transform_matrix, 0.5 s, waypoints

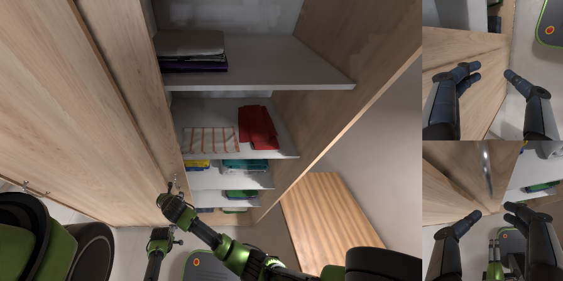R 394 234 1055, 56 0 -83, 1 -100 0, 38, tips 0 -28 145, 12 27 147, -12 27 146. L 253 246 822, 50 0 -87, -87 0 -50, 40, tips 0 29 146, 12 -28 147, -12 -28 147. Base. Head 6 49. Camera 109 9 1847, 66 7 -75, 10 -99 0
right matrix: 0.830 0.007 0.558 0.394 0.006 -1.000 0.004 0.234 0.558 0.000 -0.830 1.055; gripper: 0.038; thumb: 0.000 -0.028 0.145; index: 0.012 0.027 0.147; middle: -0.012 0.027 0.146
left matrix: -0.001 -0.866 0.500 0.253 -1.000 0.000 -0.003 0.246 0.003 -0.500 -0.866 0.822; gripper: 0.040; thumb: 0.000 0.029 0.146; index: 0.012 -0.028 0.147; middle: -0.012 -0.028 0.147
base: 0.000 0.000 0.000
head: 0.101 0.851

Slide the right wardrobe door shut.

right matrix: 0.827 0.001 0.562 0.435 0.002 -1.000 -0.002 0.239 0.562 0.003 -0.827 1.050; index: 0.012 0.027 0.146
left matrix: -0.002 -0.866 0.500 0.253 -1.000 0.000 -0.003 0.246 0.003 -0.500 -0.866 0.822; gripper: 0.039
